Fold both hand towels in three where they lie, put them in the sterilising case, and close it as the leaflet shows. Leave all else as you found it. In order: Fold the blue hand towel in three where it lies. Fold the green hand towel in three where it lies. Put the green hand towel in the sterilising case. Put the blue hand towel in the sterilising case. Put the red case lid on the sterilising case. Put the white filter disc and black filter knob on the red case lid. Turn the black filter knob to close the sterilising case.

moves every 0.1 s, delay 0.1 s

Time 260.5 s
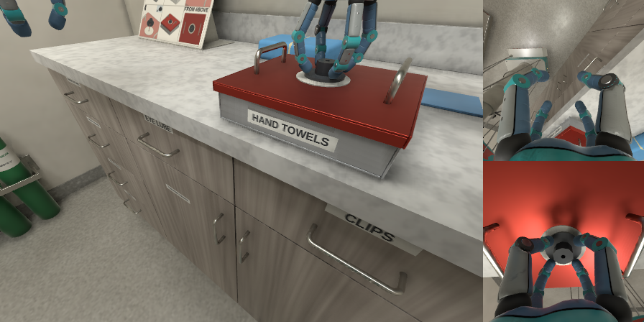C539 R529521334501600500526499403044t500472623i529500623m500529623r471500623e591474297 L430507325500600500431500572060t500537623i537500623m500463623r463500623e377448276 E500539

R500499499500449500500
R500499499500449500500
R500498499500449500500
R500498499500449500500
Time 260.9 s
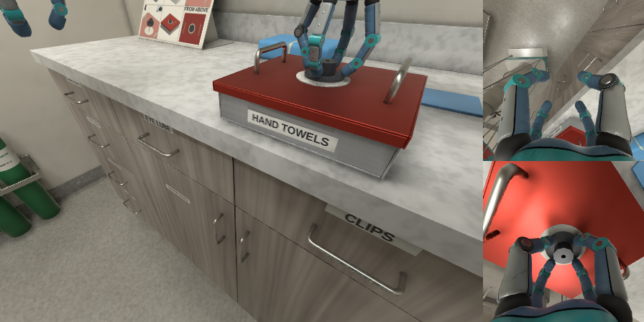C539 R529521334501600500586499449044t500472623i529500623m500529623r471500623e591473297 L430507325500600500431500572060t500537623i537500623m500463623r463500623e377448276 E500539

R500499499500449500500
R500499499500449500500
R500498499500449500500
R500498499500449500500
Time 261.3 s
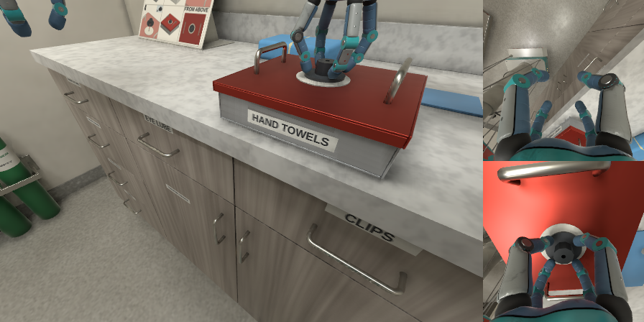C539 R529521334501600501597499524044t500472623i529500623m500529623r471500623e591472297 L430507325500600500431500572060t500537623i537500623m500463623r463500623e377448276 E500539

R500498499500449500500
R500499499500449500500
R500499499500449500500
R500498499500449500500
